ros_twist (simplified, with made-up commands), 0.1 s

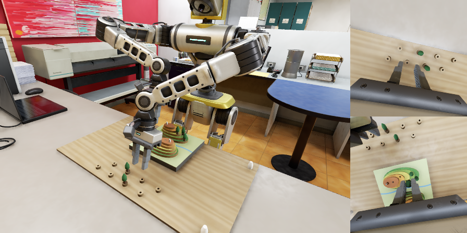R 369 -31 153, 20 -1 -98, 0 -100 1, 15. L 537 56 92, 19 0 -98, 0 -100 0, 31. Base. Camera 894 417 496, -76 -50 -43, -56 82 4

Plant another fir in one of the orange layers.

right_twist: {linear: {x: -0.036, y: 0.046, z: -0.121}, angular: {x: 0.00, y: 0.00, z: 0.00}}
right_gripper: {position: 0.008}
left_twist: {linear: {x: 0.108, y: -0.087, z: -0.034}, angular: {x: 0.00, y: 0.00, z: 0.00}}
left_gripper: {position: 0.031}
cmd_vel: {linear: {x: 0.000, y: 0.000}, angular: {z: 0.00}}
